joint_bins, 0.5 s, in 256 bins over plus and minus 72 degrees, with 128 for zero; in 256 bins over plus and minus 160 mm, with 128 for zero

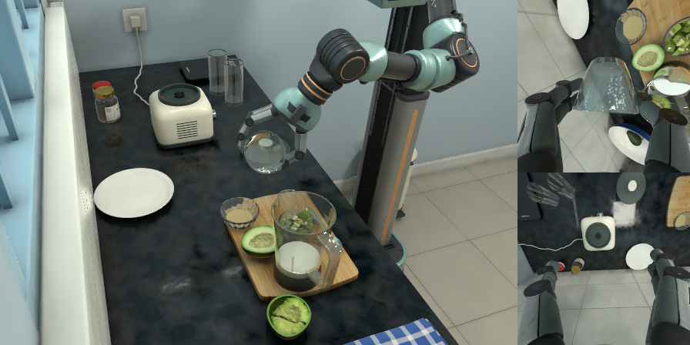R joints 98 -23 11 4 -108 -66, 642 18 456, 0 0 -100, 0 100 0, 126, tips 0 -75 146, 12 74 147, -12 74 147. L joints 25 54 79 -116 76 141, 608 540 277, 55 -14 -82, -70 46 -55, 63, tips 0 44 145, 12 -35 146, -12 -37 146. Torso joints 898. Camera 874 1236 786, -28 -75 -60, -94 34 3

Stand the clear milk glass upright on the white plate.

128 128 128 128 128 128 255 128 128 128 128 128 128 128 128 128 144 96 126 96 125 83 97 128 128 128 128 128 128 128 128 128 128
